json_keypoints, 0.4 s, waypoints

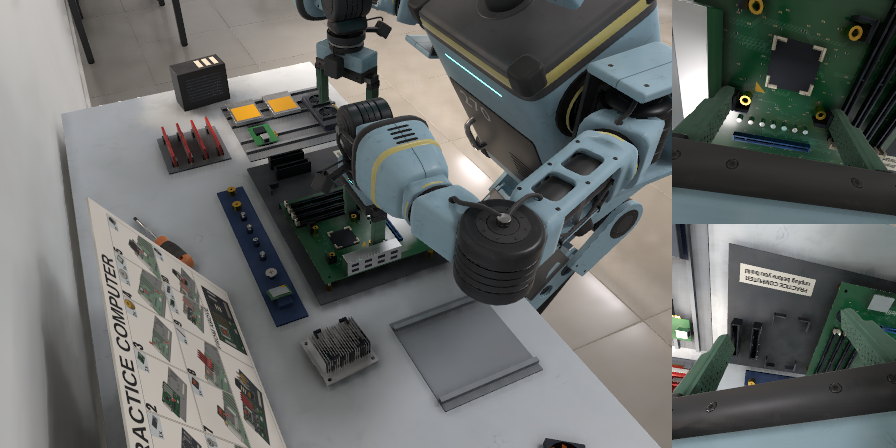R 338 -162 169, 0 0 -100, -42 91 0, 110. L 408 63 64, 0 0 -100, 0 -100 0, 97. Base. Camera 739 734 732, -29 -69 -66, -92 40 -2
{"right": {"points": [338.1, -161.9, 288.9, 365.8, -220.5, 168.8, 311.0, -102.7, 169.0]}, "left": {"points": [408.3, 63.1, 183.7, 408.2, 4.2, 63.9, 408.1, 121.0, 63.5]}, "base": [0.0, 0.0, 0.000]}

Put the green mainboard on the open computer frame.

{"right": {"points": [337.5, -162.5, 287.6, 365.1, -221.2, 167.5, 310.4, -103.3, 167.7]}, "left": {"points": [408.4, 62.6, 182.7, 408.4, 10.2, 62.7, 408.3, 114.9, 62.7]}, "base": [0.2, 0.3, 0.000]}
